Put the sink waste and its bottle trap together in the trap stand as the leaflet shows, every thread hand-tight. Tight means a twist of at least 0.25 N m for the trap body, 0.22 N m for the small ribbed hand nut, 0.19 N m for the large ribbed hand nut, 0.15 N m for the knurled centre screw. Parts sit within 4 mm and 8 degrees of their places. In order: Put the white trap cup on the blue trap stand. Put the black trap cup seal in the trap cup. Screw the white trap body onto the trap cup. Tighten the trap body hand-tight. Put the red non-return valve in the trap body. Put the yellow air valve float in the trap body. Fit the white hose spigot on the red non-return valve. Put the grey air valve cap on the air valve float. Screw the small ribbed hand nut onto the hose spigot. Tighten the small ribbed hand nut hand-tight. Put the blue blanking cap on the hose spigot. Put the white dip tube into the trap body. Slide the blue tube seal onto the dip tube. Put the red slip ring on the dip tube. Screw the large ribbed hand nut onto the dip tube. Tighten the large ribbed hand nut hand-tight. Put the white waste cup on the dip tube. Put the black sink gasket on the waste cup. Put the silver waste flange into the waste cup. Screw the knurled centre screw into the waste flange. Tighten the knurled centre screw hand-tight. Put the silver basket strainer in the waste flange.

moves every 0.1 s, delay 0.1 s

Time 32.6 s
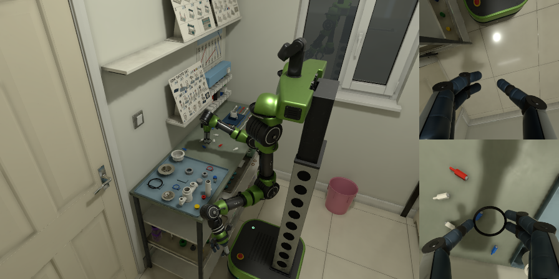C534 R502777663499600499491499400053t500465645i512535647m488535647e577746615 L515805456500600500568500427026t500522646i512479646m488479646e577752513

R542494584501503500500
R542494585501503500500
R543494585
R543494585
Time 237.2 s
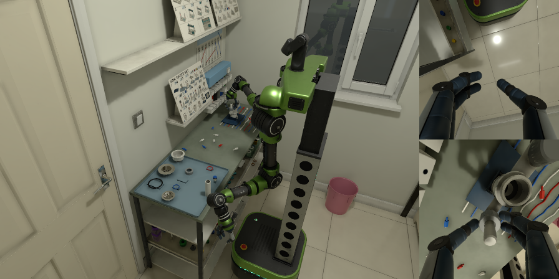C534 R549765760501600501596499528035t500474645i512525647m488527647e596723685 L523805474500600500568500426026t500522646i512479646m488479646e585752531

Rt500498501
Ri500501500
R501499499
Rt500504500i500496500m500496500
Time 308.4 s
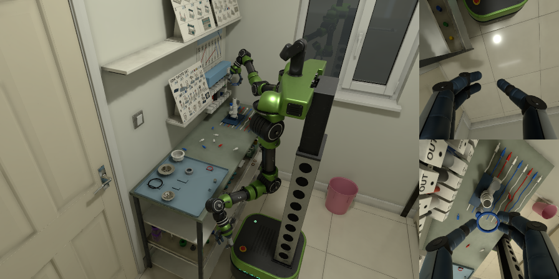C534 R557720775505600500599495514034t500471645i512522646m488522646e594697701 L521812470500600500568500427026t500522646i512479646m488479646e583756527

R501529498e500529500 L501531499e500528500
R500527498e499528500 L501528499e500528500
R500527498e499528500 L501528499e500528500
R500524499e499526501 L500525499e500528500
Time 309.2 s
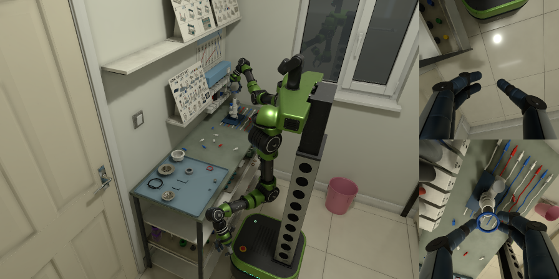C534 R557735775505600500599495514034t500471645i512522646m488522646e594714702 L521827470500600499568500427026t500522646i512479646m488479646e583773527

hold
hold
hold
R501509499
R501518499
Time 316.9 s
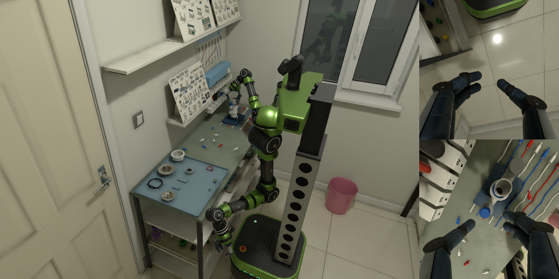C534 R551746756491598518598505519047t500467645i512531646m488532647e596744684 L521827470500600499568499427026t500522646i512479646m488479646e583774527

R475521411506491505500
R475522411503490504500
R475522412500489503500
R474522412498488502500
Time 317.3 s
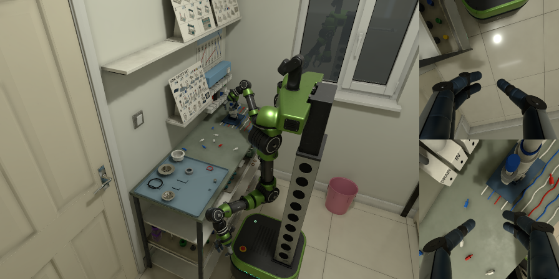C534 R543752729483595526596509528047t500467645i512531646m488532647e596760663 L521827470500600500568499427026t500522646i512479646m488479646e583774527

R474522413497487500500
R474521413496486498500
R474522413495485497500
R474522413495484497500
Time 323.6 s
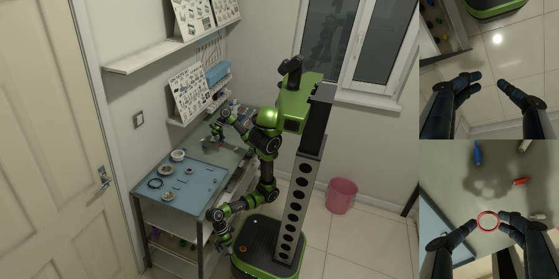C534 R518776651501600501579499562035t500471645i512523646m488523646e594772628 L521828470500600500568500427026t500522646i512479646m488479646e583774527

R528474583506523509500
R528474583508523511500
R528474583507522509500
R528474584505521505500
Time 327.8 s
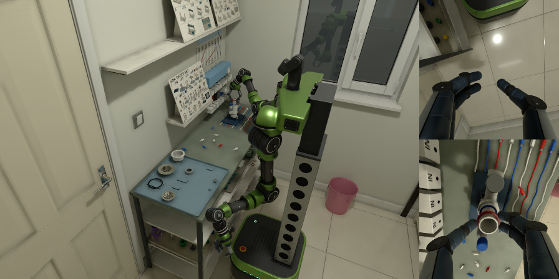C534 R557752774502600503598498479035t500471646i512523646m488523647e596731694 L522827470500600500568500427026t500522646i512479646m488479646e583774527

R501507499
R500507499
R500507499
R500506499
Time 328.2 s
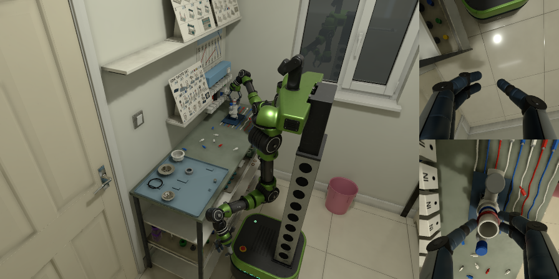C534 R557755775502600502598498479035t500471646i512523646m488523647e596732693 L522827470500600500568500427026t500522646i512479646m488479646e583774527

R501506499
R501506499
R501506499
R500506499
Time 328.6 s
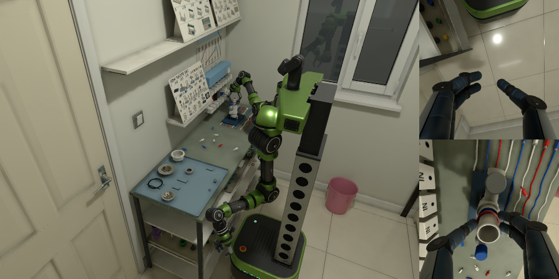C534 R557757775502600503598498479035t500471646i512523646m488523647e596733693 L522827470500600500568500427026t500522646i512479646m488479646e583774527

R500506498
R500506498
R501506498
R501506499
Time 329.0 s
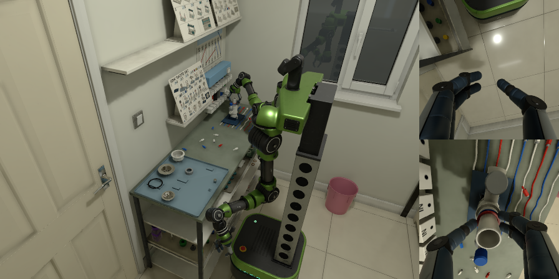C534 R557760775502600503598498479035t500471646i512523646m488523647e596734692 L522827470500600500568500427026t500522646i512479646m488479646e583774527

R501505499
hold
hold
Rt500504499i500496499m500498500
R500501499t500501500i500499500m500499500
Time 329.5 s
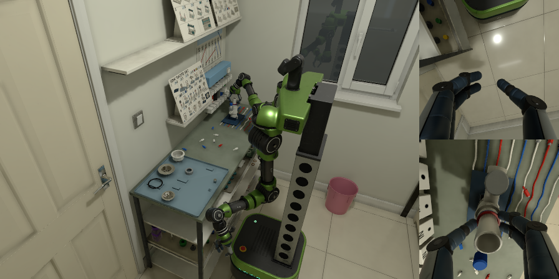C534 R557761775502600503598498479035t500471645i512523646m488523647e596734692 L522827470500600500568500427026t500522646i512479646m488479646e583774527

Rt500499500i500501500m500501500
Rt500498500i500502500m500502500
Rt500496500i500504500m500504500
Rm500504500
Rt500498500i500505500m500506500
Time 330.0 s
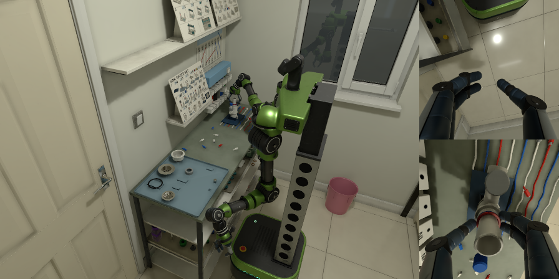C534 R557762775502600503598498479040t500468646i512526646m488526647e596734691 L522827470500600500568499427026t500522646i512479646m488479646e583774527

Rt500501500
R501497498
R501488499
R501477499499500501500
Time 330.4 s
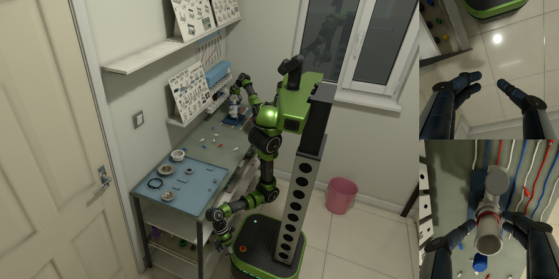C534 R557761775502600503598498479045t500468646i512530646m488531647e596734691 L522827470500600500568500427026t500522646i512479646m488479646e583774527

R500460499
R501450499498500502500
R500449499
R501456498498500501500
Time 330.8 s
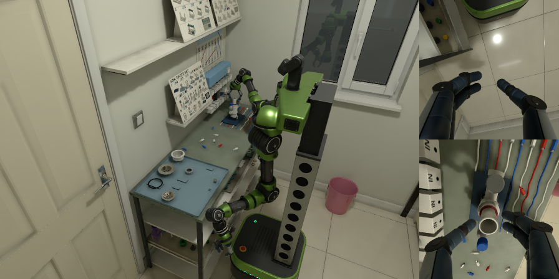C534 R557750775501600501598499479045t500468646i512530646m488531647e596730694 L522827470500600500568500427026t500522646i512479646m488479646e583774527

R501471498
R501483499
hold
hold
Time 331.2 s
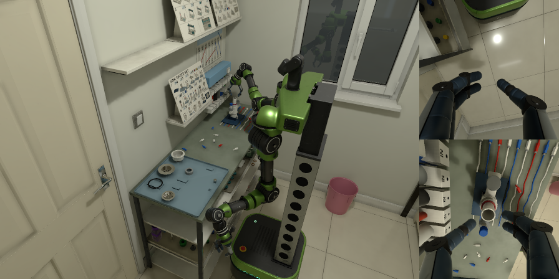C534 R557741775500600500598500479045t500468646i512530646m488531647e595725697 L522827470500600500568500427026t500522646i512479646m488479646e583774527

hold
hold
R498501489t500496500i500504500m500504500
R495503477500498501500t500492500i500509500m500508500
R489507457500496501500t500492500
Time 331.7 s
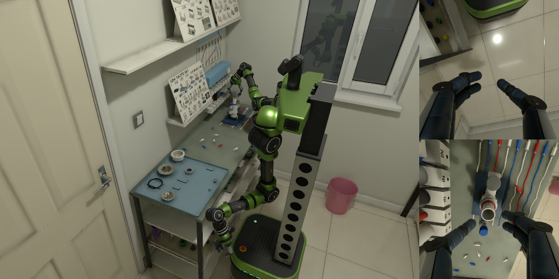C534 R557741774500600500598500479046t500468646i512530646m488531647e595725697 L522827470500600500568500427026t500522646i512479646m488479646e583774527

R484510438500493500500
R481513424501491501500
R480514416504490502500
R480515412509489505500
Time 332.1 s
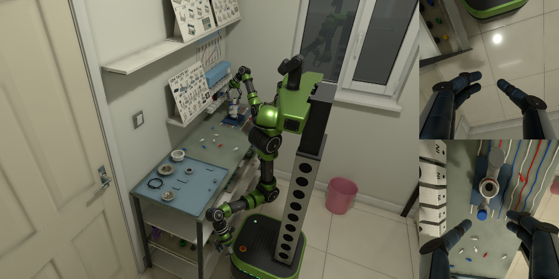C534 R553744759499600501599501485061t500460646i512538646m488538647e594737689 L522827470500600500568499427026t500522646i512479646m488479646e583774527

R480515409514488508500
R480515409514486509500
R479515409510485507500
R477515411505484504500
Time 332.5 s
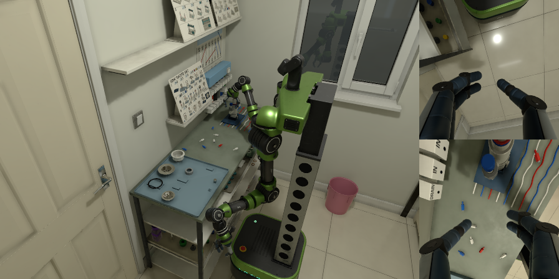C534 R546749732492599513600508498061t500460646i512539646m488538647e594756669 L521827470500600499568499427026t500522646i512479646m488479646e583774527

R475516412501483502500
R472516414500482501500
R470516415499481501500
R468516416499479500500
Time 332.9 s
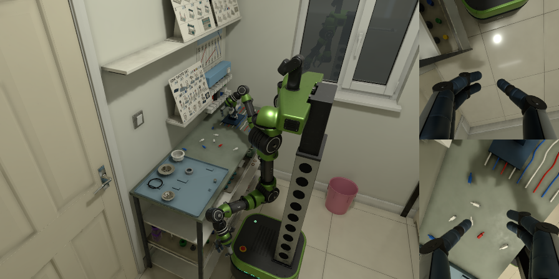C534 R538754705486598516598511516061t500460646i512539646m488538647e595766651 L521827470500600500568499427026t500522646i512479646m488479646e583774527

R466516417499478500500
R463516418499477500500
R461516419498477500500
R459516420497477498500
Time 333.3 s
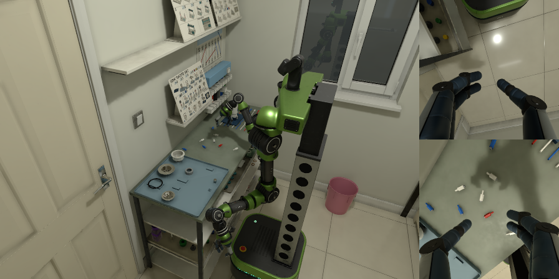C534 R527759679483598512592511538061t500460646i512539646m488538647e595770639 L521828470500600500568500427026t500522646i512479646m488479646e583774527

R456516422497477495500
R453516424495478490500
R450516425495479486500
R447515426495479486500
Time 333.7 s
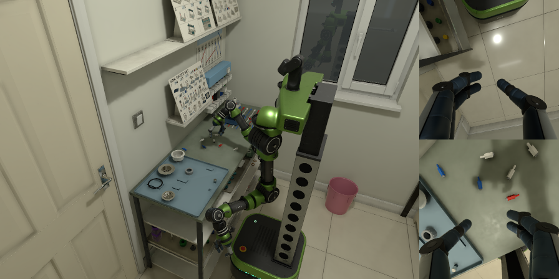C534 R513764654486599506580508559061t500460646i512539646m488538647e590770632 L521828470500600500568500427026t500522646i512479646m488479646e583774527

R446515426497480489500
R446514426498481493500
R447515427499483497500
R447515427499484499500
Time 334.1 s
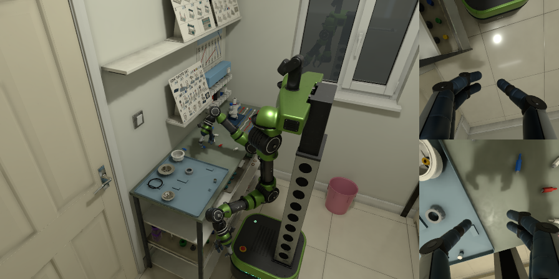C534 R496769631499600500566500575061t500460646i512539646m488538647e576765627 L521828470500600500568499427026t500522646i512479646m488479646e583774527

R447516428499485501500
R448518430499486501500
R452521435500488501500
R464524452500491501500
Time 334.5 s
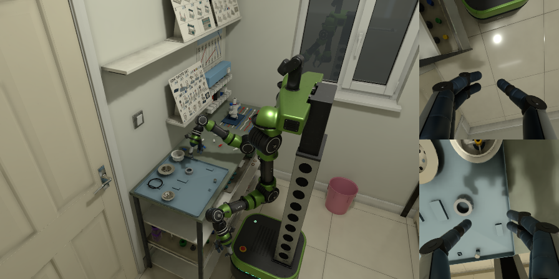C534 R480774609501600500553500585061t500460646i512539646m488538647e565759620 L521828470500600500568500427026t500522646i512479646m488479646e583774527

R479525470
R490519487
R497511495
hold
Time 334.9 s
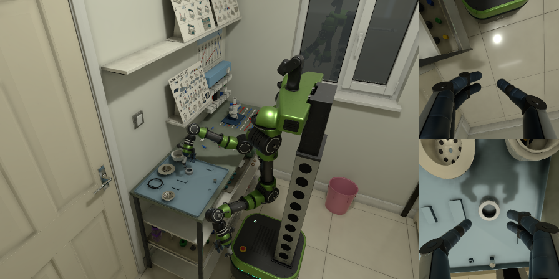C534 R470782597501600500546499589061t500460646i512539646m488538647e559755615 L521828470500600500568500427026t500522646i512479646m488479646e583774527

hold
hold
hold
hold
hold
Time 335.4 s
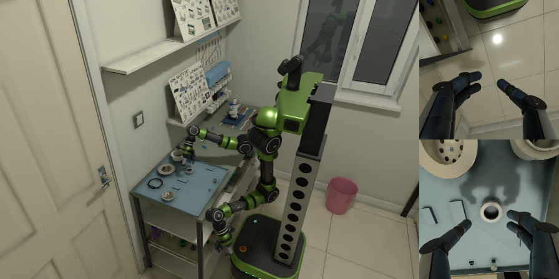C534 R470783596500600500546500589061t500460646i512539646m488538647e560755615 L521828470500600500568500427026t500522646i512479646m488479646e583774527

R501499502
R502500503
hold
hold
hold
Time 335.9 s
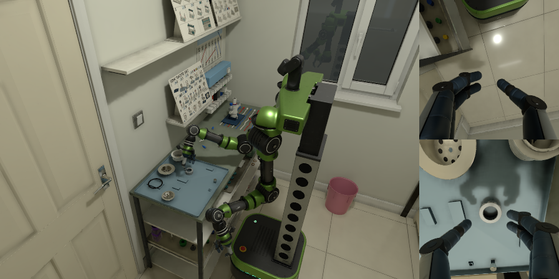C534 R470783597500600500546500589061t500460646i512539646m488538647e560755615 L521828470500600500568500427026t500522646i512479646m488479646e583774527

hold
R501505500501499500500
R501512500502499499500
R501520500
R501524501
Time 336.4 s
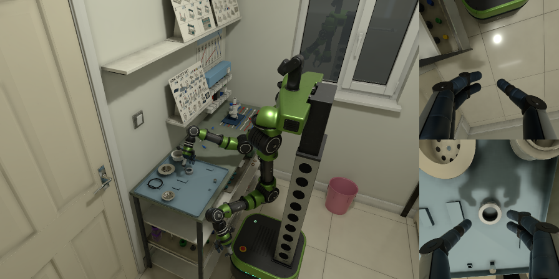C534 R470786597501600501545499589061t500460646i512539646m488538647e560755615 L521828470500600500568500427026t500522646i512479646m488479646e583774527

R501524501
R501522501
R501515501
hold
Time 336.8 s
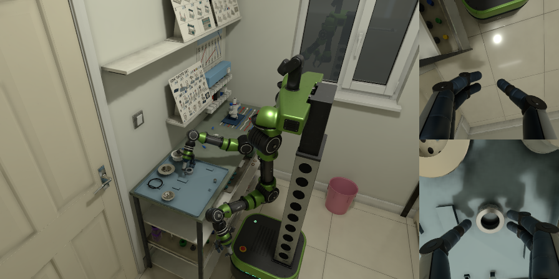C534 R470793597501600502545498589061t500460646i512539646m488538647e561756615 L521828470500600500568500427026t500522646i512479646m488479646e583774527

hold
hold
hold
Rt500504500i500496500m500496500
Rt500505500i500495500m500495500
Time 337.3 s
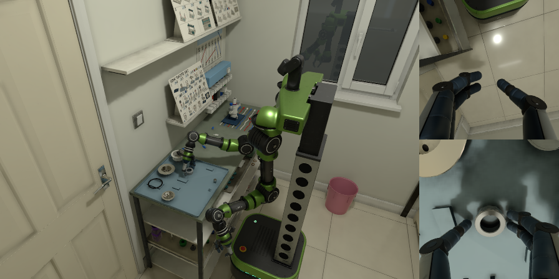C534 R470795597501600502545498589061t500460646i512539646m488538647e562757615 L521828470500600500568500427026t500522646i512479646m488479646e583774527

Rt500505500m500495500
Rt500505500i500495500m500494500
Rt500505500i500495500m500494499
Rt500505500i500495500m500494499
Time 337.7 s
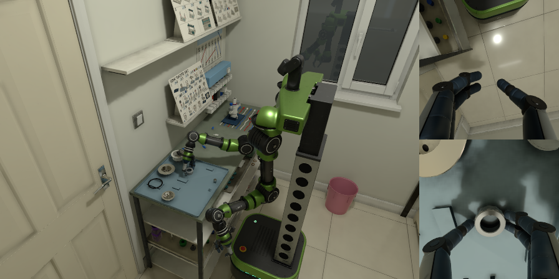C534 R470795597501600502545498589050t500466646i512533646m488533647e562757615 L521828470500600500568500427026t500522646i512479646m488479646e583774527

Rt500501500i500495500m500499500
Rt500501500i500499500m500499500
Rt500506498i500497499m500496499
Rt500510498i500494499m500492499
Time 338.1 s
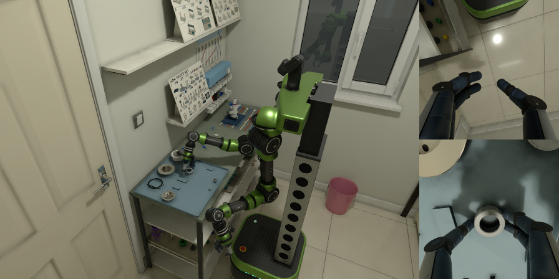C534 R470795597501600502545498589047t500467646i512531647m488531647e562757615 L521828470500600500568500427026t500522646i512479646m488479646e583774527

Rt500512497i500492498m500490498
hold
Ri500491499
Rm500490498
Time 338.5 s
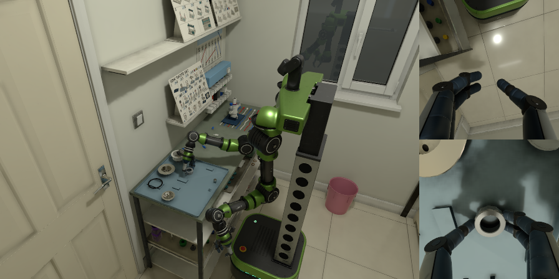C534 R470795597501600502545498589044t500469645i512530646m488531647e562757615 L521828470500600500568500427026t500522646i512479646m488479646e583774527

hold
hold
R502489501
R504479505
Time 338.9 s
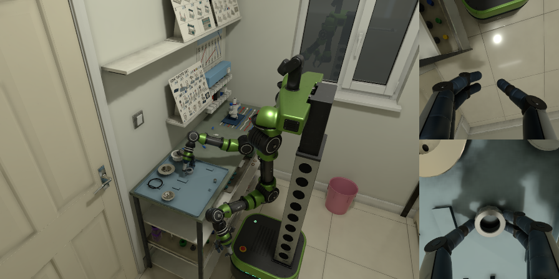C534 R470794597501600502545498589044t500469645i512530647m488531647e562757615 L521828470500600500568500427026t500522646i512479646m488479646e583774527

R515471522500502501500
R528470543500504500500
R540471560500506500500
R546472570499507500500
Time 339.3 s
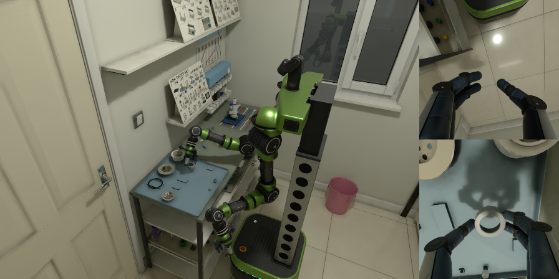C534 R475786605500600502547498588044t500469645i512530647m488531647e564758617 L521828470500600500568500427026t500522646i512479646m488479646e583774527

R549473574499509500500
R550474576500510500500
R551474576501511503500
R551474576502511508500
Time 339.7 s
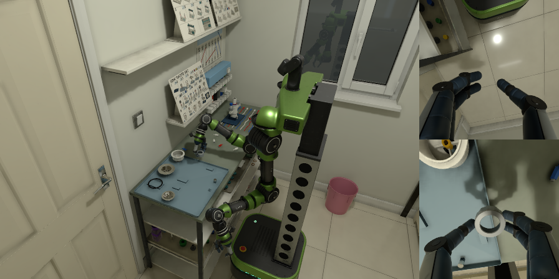C534 R488779624500600501554500584044t500469645i512530647m488531647e572763625 L521828470500600500568500427026t500522646i512479646m488479646e583774527

R551475576504512515500
R551475576506513520500
R550474577507514520500
R548474577508515516500
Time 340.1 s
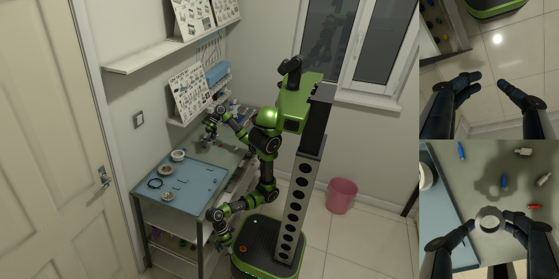C534 R505770651484599505565507575044t500469645i512530647m488531647e585768631 L521828470500600500568500427026t500522646i512479646m488479646e583774527

R546474578508515513500
R544474578509515510500
R542474579509515508500
R541474580509515506500
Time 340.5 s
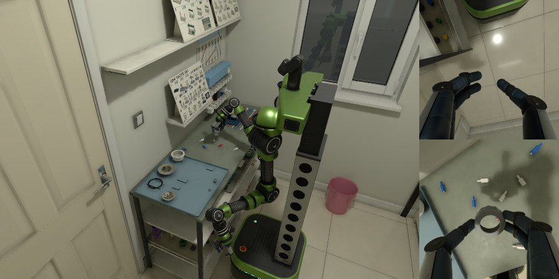C534 R518762676471594517575512565044t500469645i512530647m488531647e595770636 L521828470500600500568500427026t500522646i512479646m488479646e583774527

R539474581509515505500
R537474582509514503500
R535474582508513502500
R534474582507512500500
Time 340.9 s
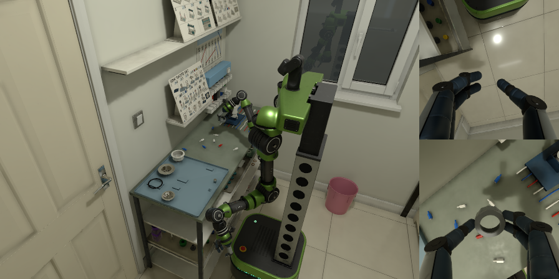C534 R530754702470590530584511554044t500469645i512530647m488531647e597769645 L521828470500600500568500427026t500522646i512479646m488479646e583774527

R533473583505512499500
R532473583504511498500
R531473584504510497500
R530473584504508497500
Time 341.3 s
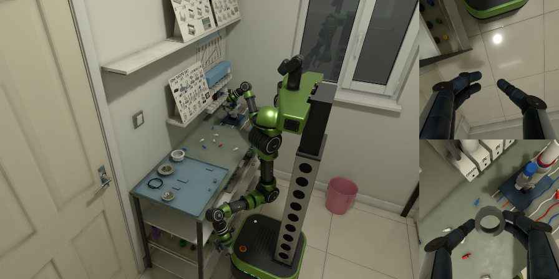C534 R540746728475589538590507543044t500469645i512530647m488531647e596762660 L521827470500600500568500427026t500522646i512479646m488479646e583774527

R529473584503507496500
R529474583502507496500
R529477583499506495500
R527483579495506493500
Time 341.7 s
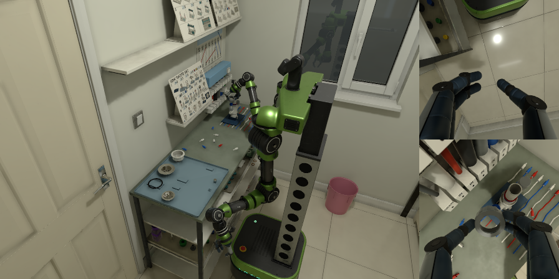C534 R550738755481589541593503536044t500469645i512530647m488531647e597750677 L521827470500600500568500427026t500522646i512479646m488479646e583774527

R521499562484504489500
R513514542473503486500
R506518522470502486500t500510498i500491497
R502513509473502488500
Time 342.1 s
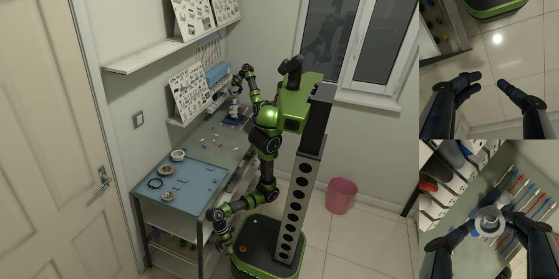C534 R556739774494597524595498532044t500469645i512530647m488531647e597732693 L522827470500600500568500427026t500522646i512479646m488479646e583774527

R500506501481501492500
hold
R500499497
hold
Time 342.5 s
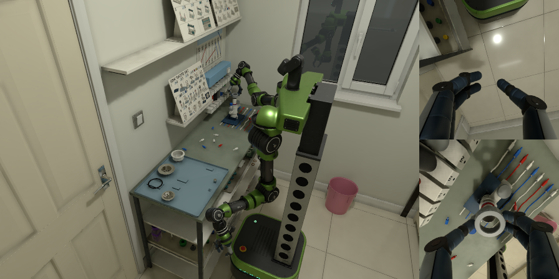C534 R557742775502600504595497531044t500469645i512530646m488530647e594717701 L521827470500600500568500427026t500522646i512479646m488479646e583774527

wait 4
R500498498
R500498497
hold
R500499497
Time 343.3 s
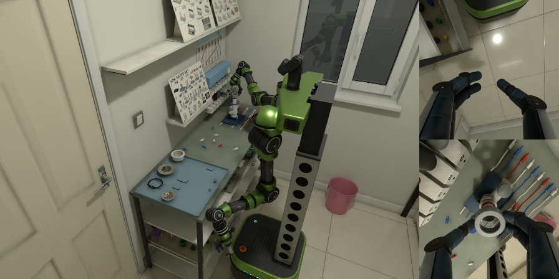C534 R557742775502600503595497531044t500469645i512530646m488530647e594716701 L522827470500600500568500427026t500522646i512479646m488479646e583774527

hold
hold
R500498498
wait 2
R500500499
